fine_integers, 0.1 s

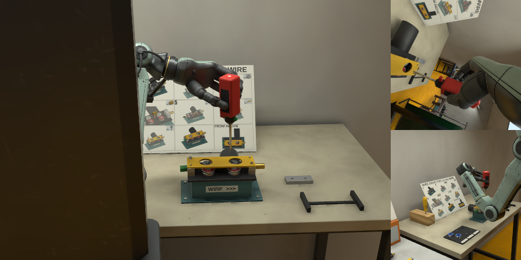R 446 -330 282, -65 -66 -39, 72 -70 -1, 36, tips 21 27 149, 28 82 150, 5 81 149, -16 81 145. Base. Camera -636 -134 699, 91 -9 -42, -10 -99 -1
44593,-33042,28223,21292,9079,-14224,3568,2077,2687,14909,2754,8183,14976,511,8146,14915,-1636,8069,14488,0,0,0

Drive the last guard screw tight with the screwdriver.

45945,-28633,28414,21327,9048,-14281,2078,2289,6283,13774,2756,6269,14451,595,7273,14645,-1576,7648,14426,0,0,1
